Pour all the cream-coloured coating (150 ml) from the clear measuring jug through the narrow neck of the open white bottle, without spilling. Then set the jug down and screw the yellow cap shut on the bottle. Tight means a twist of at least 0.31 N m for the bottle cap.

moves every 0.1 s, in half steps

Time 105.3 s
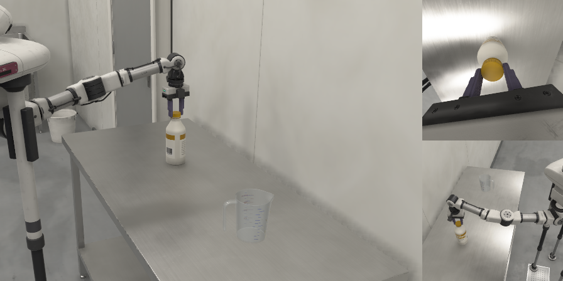C521 R466672772500600500581500559042e387634734

R501530504500514500500
R501530504500514500500
R501530504500516500500
R501530504500516500500
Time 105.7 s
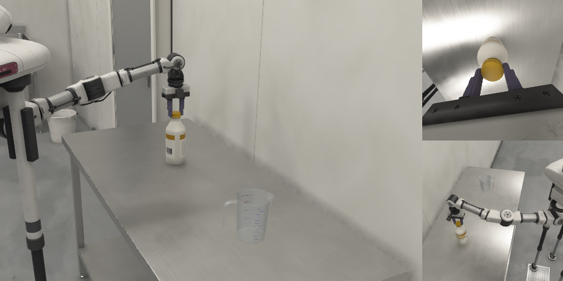C521 R466672772500600500587500549042e387634734

R501530504500516500500
R503530505500516500500
R503532505500516500500
R503530505500516500500
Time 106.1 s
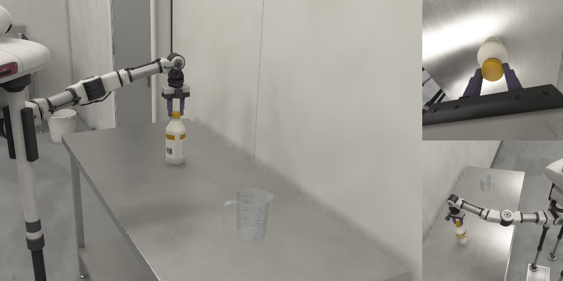C521 R466672772500600500592500539042e387634734

R501530504500516500500
R501530504500516500500
R501532504500516500500
R503530505500516500500
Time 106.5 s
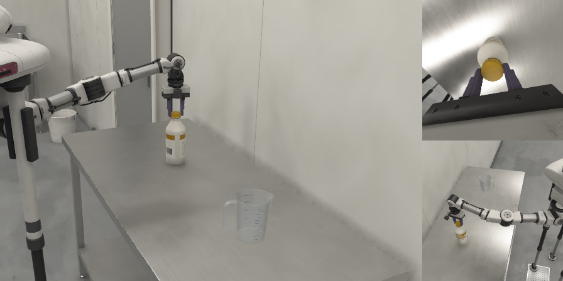C521 R466672772500600500596500529042e387635734

R503530505498516500500
R503532505500516500500
R501530504500516500500
R501530504498516500500
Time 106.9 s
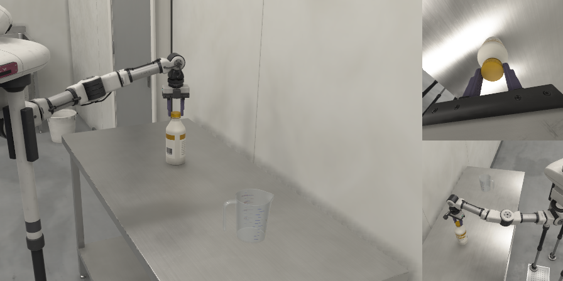C521 R466672772500600500599500517042e387635734

R503532505498516500500
R503532505500516500500
R501530506500516500500
R501530506498516500500
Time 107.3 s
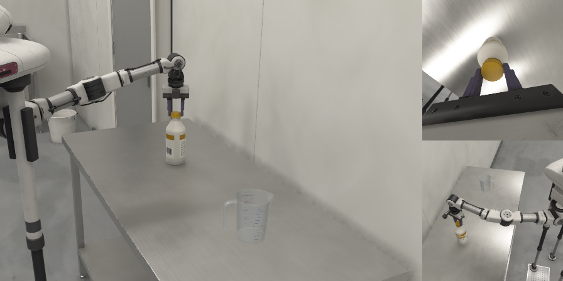C521 R466672771500600500600500506042e388635734

R501532506498514500500
R503532507500510498500
R503532507500508500500
R503530507498508500500
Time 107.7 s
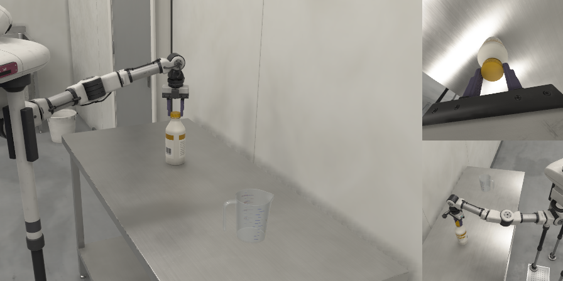C521 R466672772500600500600500500042e387635734

R503532507498508500500
R503532507500508500500
hold
R505532507498506500500
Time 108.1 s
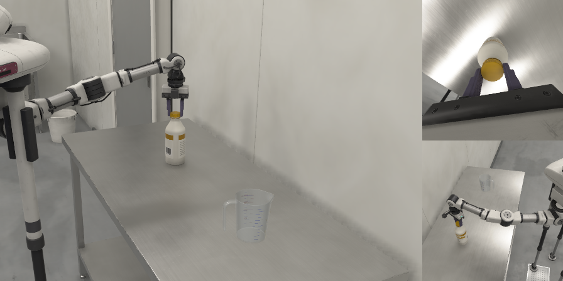C521 R466672772500600500600500496042e387635734

R505532507498508500500
R505532505500508498500
R505532505498506498500
R505532505498506500500
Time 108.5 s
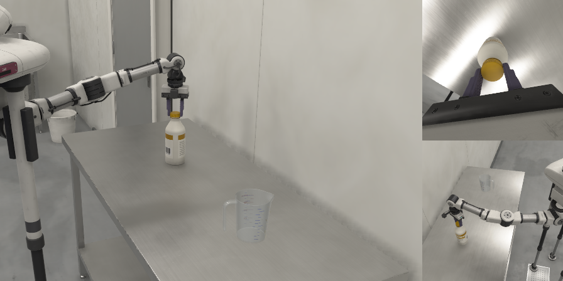C521 R466672772500600500600500492042e387635734

R505532505498510500500
R505530503498514498500
R505532503498514500500
R505532503498512500500
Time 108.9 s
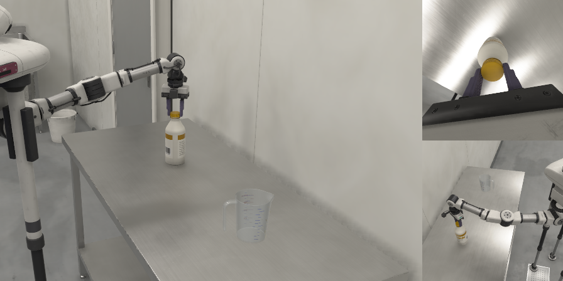C521 R466672772499600501599501485042e387635734

R505532503498510498500
R505532503498508500500
R505532503498508500500
R505532503498508500500
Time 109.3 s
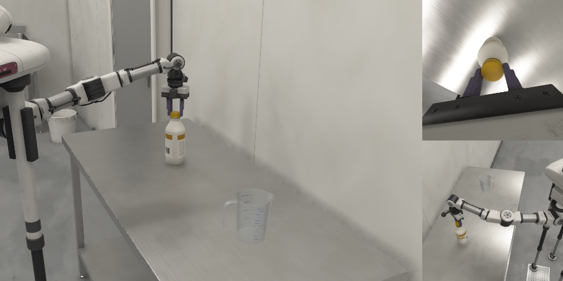C521 R466672772500600501598501481042e387635734

R505530503498508500500
R505532503498508500500
R505532503498508500500
R505532503498508500500
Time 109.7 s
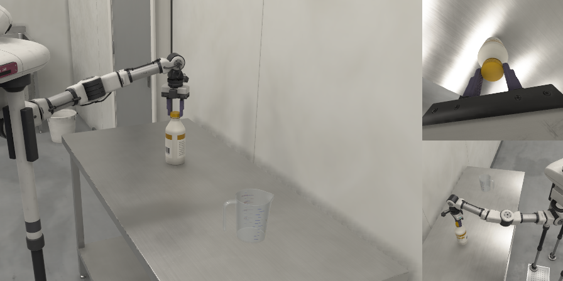C521 R466672772499600501597501477042e387635734

R505532503498508500500
R506532501498508500500
R506532501498508500500
R506532501496508499500
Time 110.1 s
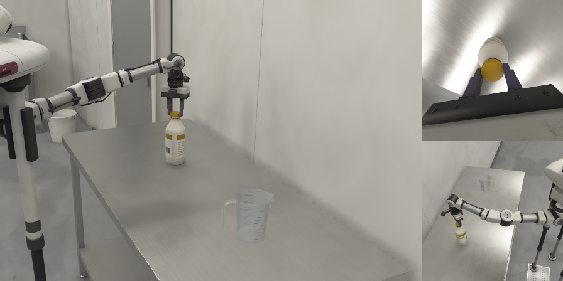C521 R466672772499600501596501473042e387635734

R504530501496508499500
R504532501498508498500
R504532501498508500500
R504532503496508499500
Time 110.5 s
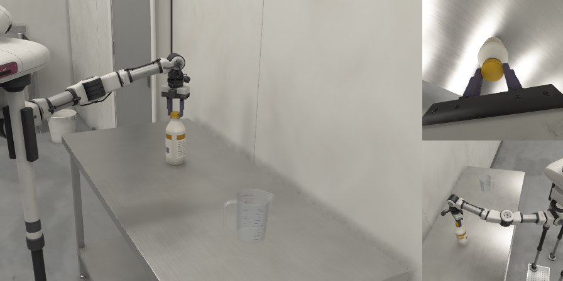C521 R466672772499600501595501469042e387635734

R504530503496510499500
R504532503498514500500
R504532503498514500500
R504532503496510499500
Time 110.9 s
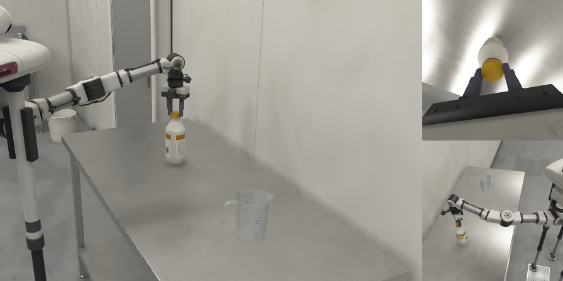C521 R466672772500600501593501462042e387635734

R505532503496508499500
R505532503498508500500
R505532503496508499500
R504532503496508499500
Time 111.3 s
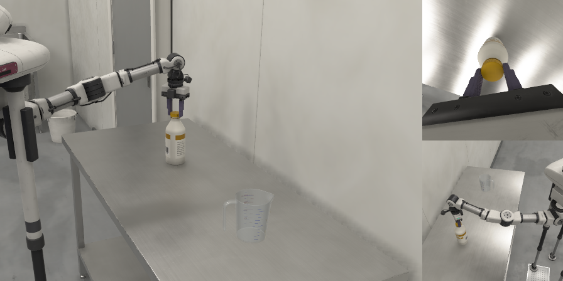C521 R466672772500600501591501459042e387635734

R504532503498508500500
R505532503496508499500
R505532503496508499500
R506532501498508500500
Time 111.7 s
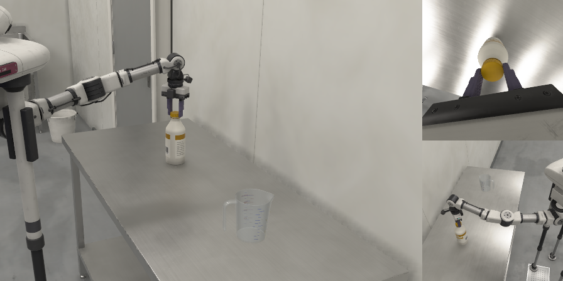C521 R466672772500600501589501455042e387635734

R506532501496508499500
R504532501496508499500
R504532501498510500500
R504532501496514499500
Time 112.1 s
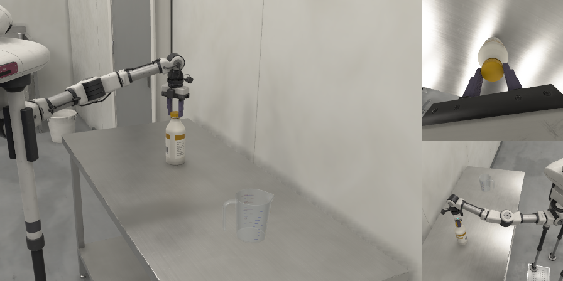C521 R466672772500600502587501451042e387635734

R504532503496518499500
R504532503496518499500
R504530503496516499500
R506532501496512499500
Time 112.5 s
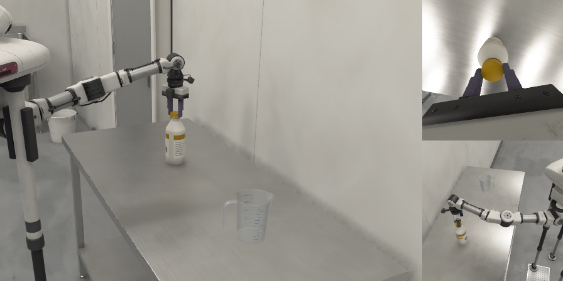C521 R466672772500600501581501442042e387635734

R506532501496508499500
R506532501496508499500
R504530501496508499500
R504532501496508499500
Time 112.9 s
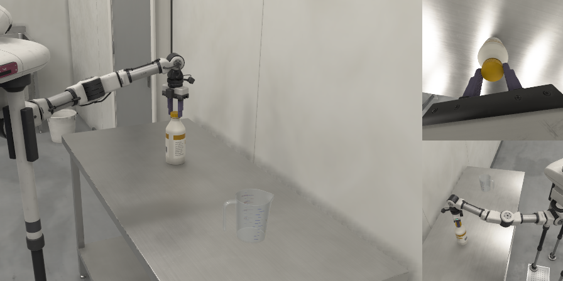C521 R466672772500600502579501439042e386635735

R504532501496508501500
R504532501496508501500
R504532501496508499500
R504532501496508499500
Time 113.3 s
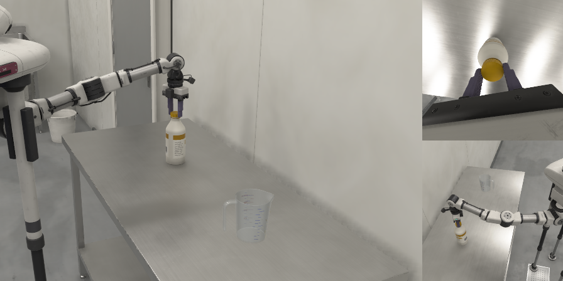C521 R466672772500600502577501436042e386635735

R504532501496510501500
hold
R504532501496508501500
R504530501496508501500
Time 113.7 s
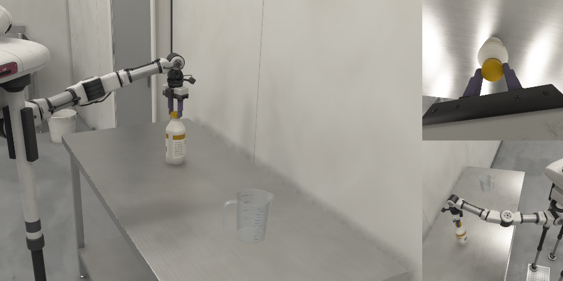C521 R466672772500600502574501433042e387635734

R504532501496508501500
R504532501496508501500
R504532499496508501500
R502532498496508501500
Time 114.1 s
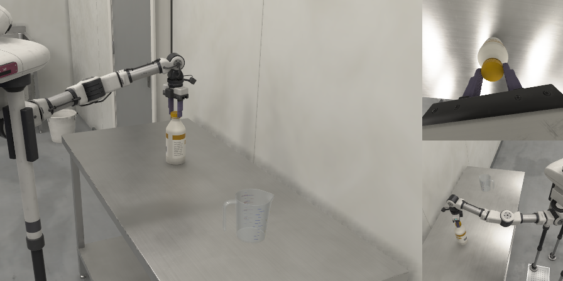C521 R466672772500600502572501430042e387635734

R502532498496512501500
R502532500496514501500
R502532500496516501500
R502530500498518502500
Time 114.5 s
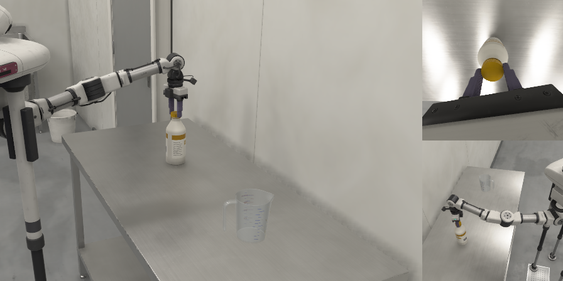C521 R466672772501600501565501424042e387635734

R502530500498516502500
hold
hold
R502528502
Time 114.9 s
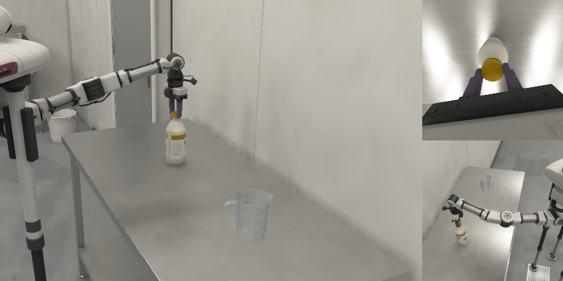C521 R466672772501600501562501421042e386635735

R502526502496500501500
R502522502
R502518502
R502516500
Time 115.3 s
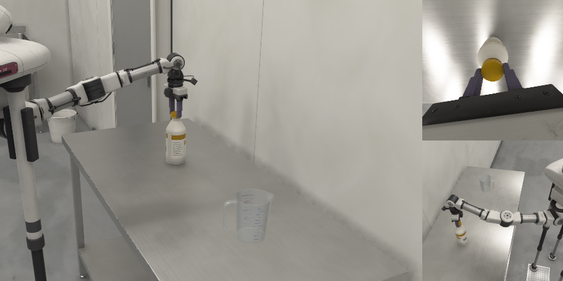C521 R466672772501600501562500422042e387635734

R502514500498500502500
hold
hold
R502508500
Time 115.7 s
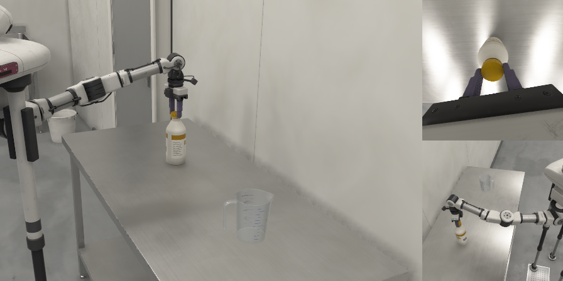C521 R466672772500600501562501422042e387635734

R500504500
R500500500
R500496500
R500492498
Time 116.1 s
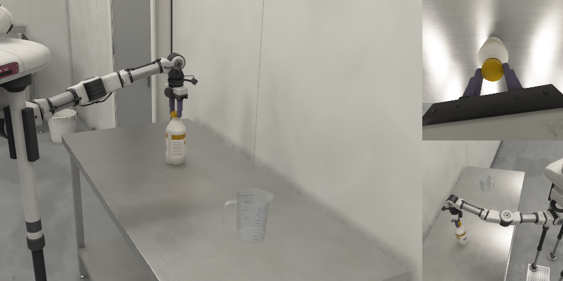C521 R466672773500600501562501422042e387635734

hold
R500490498498496500500
R498492498500492500500
R498494498500488498500
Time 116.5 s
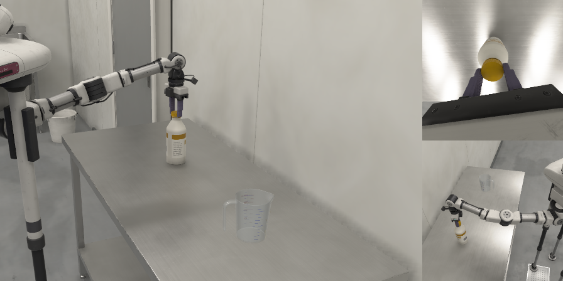C521 R466672772500600500565500424042e388634733

R498494500500484498500
R500494500500478500500
R500494498500474500500
R500494498500470500500
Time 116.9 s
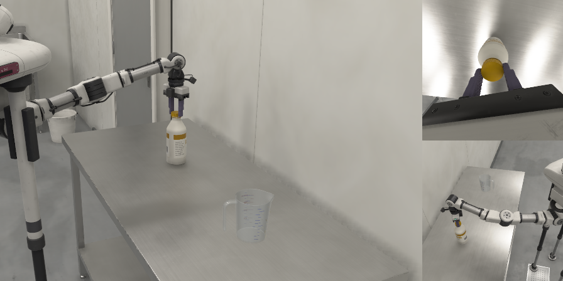C521 R466672772500600500577500437042e388635734

R498496500500466500500
R500494500500464500500
R500494500500464500500
R500492500500464500500
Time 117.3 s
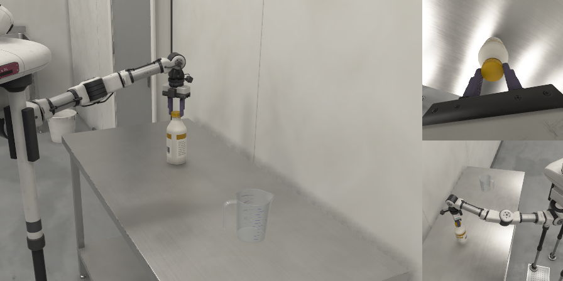C521 R467672772500600500592500460042e388635733

R498494500500464500500
R498494500500464500500
R498496500500466500500
R498496498500470500500
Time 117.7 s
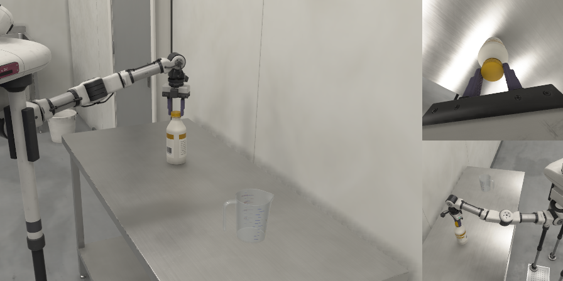C521 R466672773500600500599500485042e388635733

R498496498500472500500e496492501
R500494500500476500500
R498494500500480500500
R499494496500486500500
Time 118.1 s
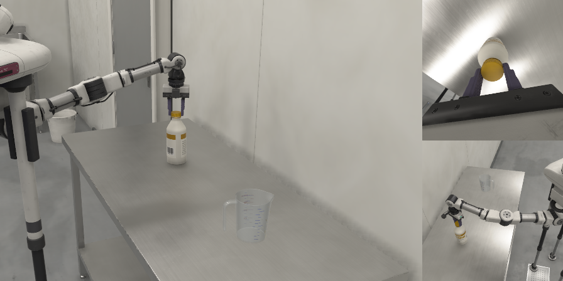C521 R466672772500600500600500502042e388634733

R498494498500492500500
hold
hold
hold
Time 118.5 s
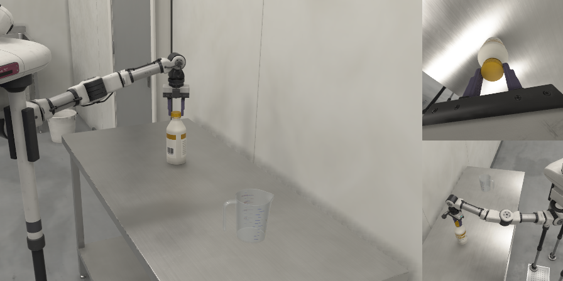C521 R466672772500600500600500505042e388635733

R498498498
R498502498
R498508500
R500514500
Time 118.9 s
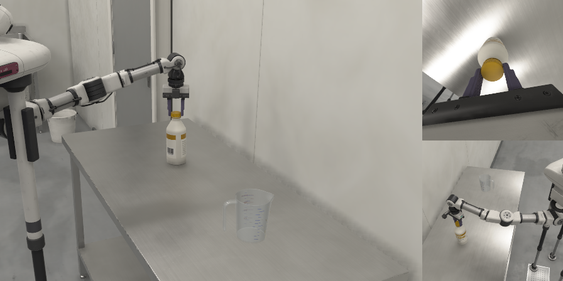C521 R466672772500600500600500504042e388635734

R500520502
R500526502
R500532502
R499536504
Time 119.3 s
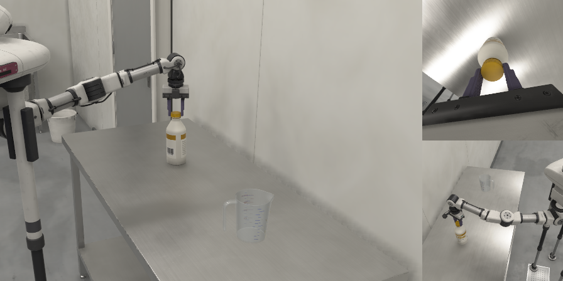C521 R466672772500600501600500505042e387635734

R501540504
R501542504
R501544504
R501544506498502500500
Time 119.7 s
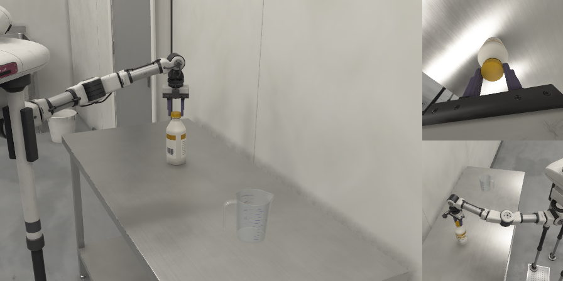C521 R466672771500600501600500504042e387636734

R501544506498506500500
R501544506496506501500
R501546506498506502500
R501546504498506502500
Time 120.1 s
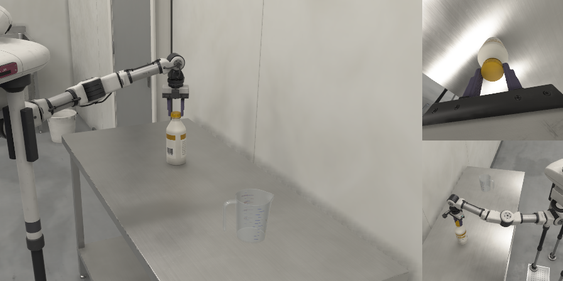C521 R466672771501600501600499501042e387636734

R501546506498506502500
R501544506498506502500
R501546506498506502500
R498546508498506502500
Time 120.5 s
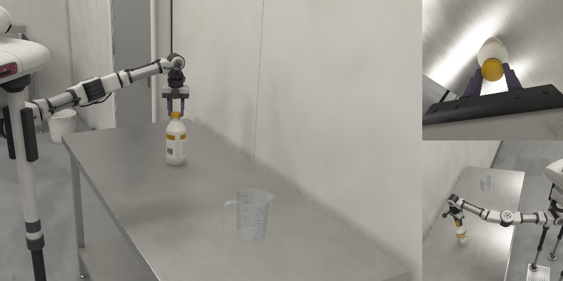C521 R466672771500600501600500497042e387636734

R498546508498506502500
R500546508498506502500
R500546508498506502500
R500546508498508502500
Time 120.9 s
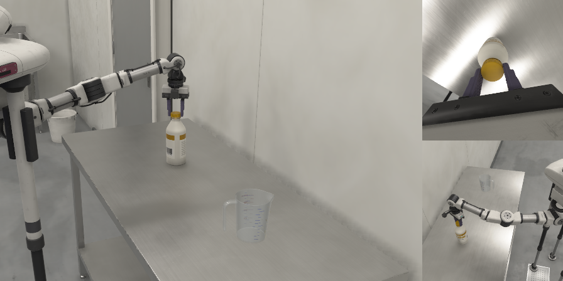C521 R466672771500600501600500493042e387636734

hold
R500546508498506502500
R500546508498506500500
R500546508498506500500
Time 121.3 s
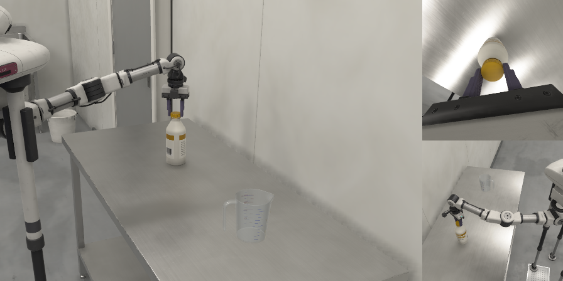C521 R466672771501600501599499489042e387636734

R500546510498506502500
R502546509498506502500
R502546509500506502500
R500546510498506500500
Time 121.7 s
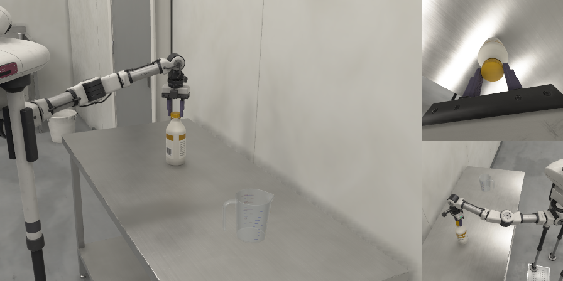C521 R466672771500600501599500485042e387636734

R500546510498508500500
hold
R502548511500506502500
R502548511
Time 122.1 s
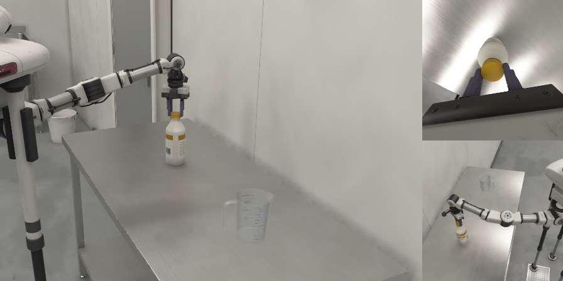C521 R466672771500600501598500481042e387636734

hold
R502546511498502500500
hold
R502548511498504500500
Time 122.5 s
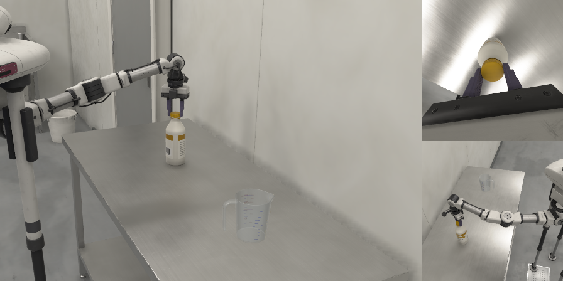C521 R466672771500600501598500480042e387636734

hold
hold
hold
R502550511
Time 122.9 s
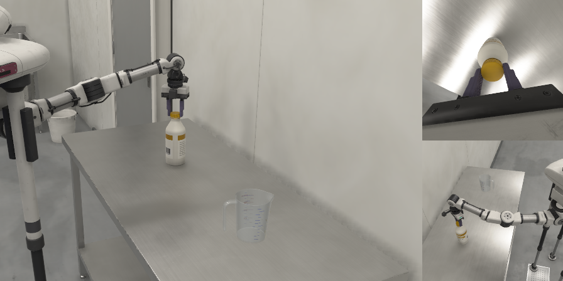C521 R466672771500600501598500479042e387636735

R502552509
hold
R502552509498500502500
hold
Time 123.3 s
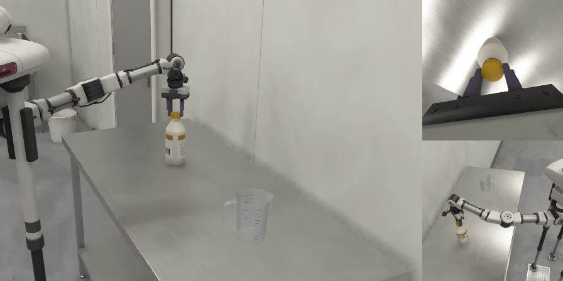C521 R466672770500600501598500479042e386637735

R502554509
hold
hold
hold
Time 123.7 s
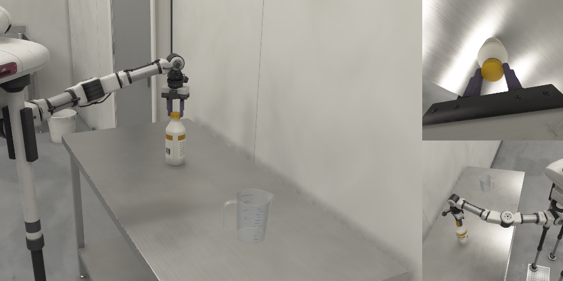C521 R466672770501600501598500479042e386637735

hold
hold
hold
hold
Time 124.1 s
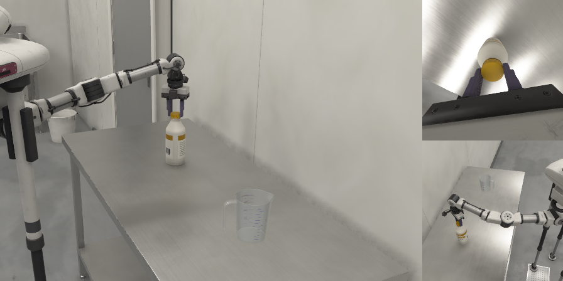C521 R466672770501600501598500479042e386637735

hold
hold
R503554507
R503554505
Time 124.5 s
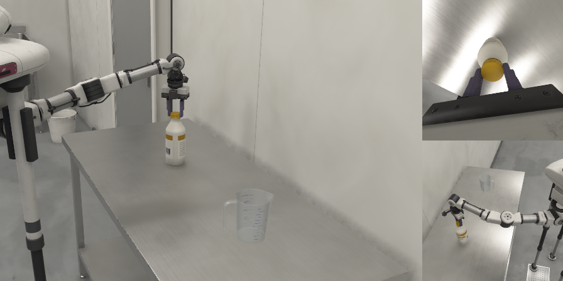C521 R466672770501600501598500479042e386637735

hold
R504554503
hold
hold
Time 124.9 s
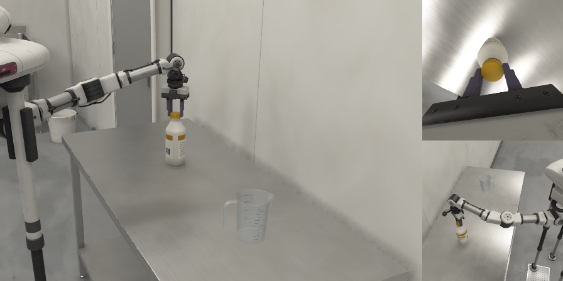C521 R466672770501600502598500479042e386637735

R505552503
hold
hold
R504554503
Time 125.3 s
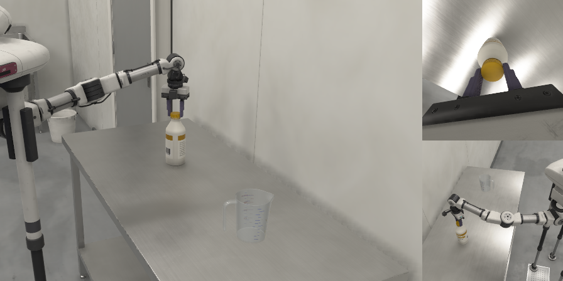C521 R466672770500600502598500479042e386637735

hold
hold
hold
R505554503496504501500
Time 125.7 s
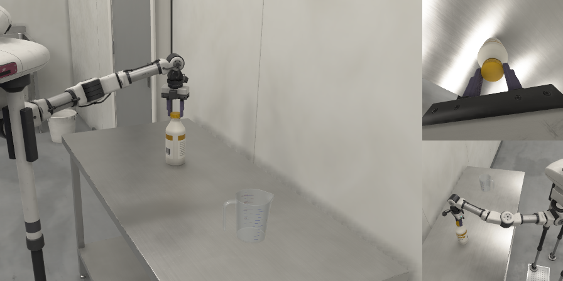C521 R466672770501600502598500479042e386637735

R505552503496506501500
R504554503496506501500
R504554503496508501500
hold
